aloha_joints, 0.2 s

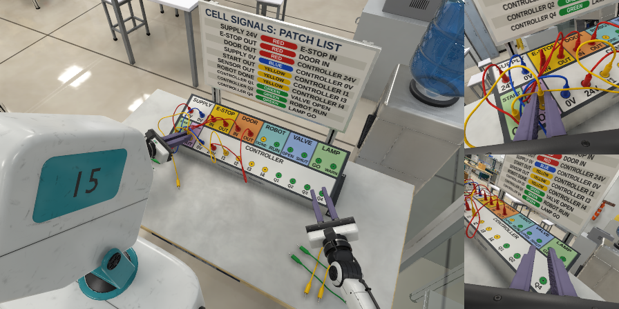R joints 92 82 -117 114 95 14 149, 571 -282 172, 85 49 -17, 52 -80 29, 23. L joints 56 63 -78 108 2 -29 -111, 633 248 95, 89 -26 -37, -32 -94 -12, 11. Torso joints 341. Base. Camera 15 -272 981, 55 29 -79, 47 -88 0
[0.980, 1.100, -1.353, 1.882, 0.035, -0.514, -1.936, 0.09, 1.602, 1.429, -2.041, 1.981, 1.651, 0.238, 2.604, 0.18, 0.341, 0.000, 0.000, 0.000]

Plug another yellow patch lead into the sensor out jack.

[0.979, 1.100, -1.353, 1.882, 0.033, -0.520, -1.936, 0.00, 1.601, 1.429, -2.041, 1.981, 1.654, 0.238, 2.601, 0.18, 0.341, 0.000, 0.000, 0.000]
